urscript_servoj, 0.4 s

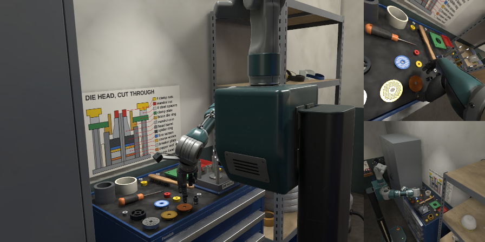R joints 90 29 -117 128 51 -100 145, 410 -78 63, 0 0 -100, 76 -65 0, 66, tips 15 7 124, 24 89 126, 6 87 125, -10 40 66, -21 39 60. Torso joints 848. Base. Camera -296 634 496, 69 -70 -16, -72 -70 -4
servoj([1.5716, 0.5010, -2.0445, 2.2415, 0.8919, -1.7400, 2.5380])
rq_move(80)
set_thumb([0.015, 0.007, 0.124])
set_index([0.024, 0.089, 0.126])
set_middle([0.006, 0.087, 0.125])
set_ring([-0.010, 0.040, 0.066])
set_little([-0.021, 0.039, 0.060])
set_torso([0.848])
set_base([0.000, 0.000, 0.0000])

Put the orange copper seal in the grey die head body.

servoj([1.5308, 0.4929, -2.0663, 2.2133, 0.8424, -1.7237, 2.5462])
rq_move(75)
set_thumb([0.015, 0.005, 0.124])
set_middle([0.007, 0.089, 0.125])
set_base([0.000, 0.000, 0.0001])
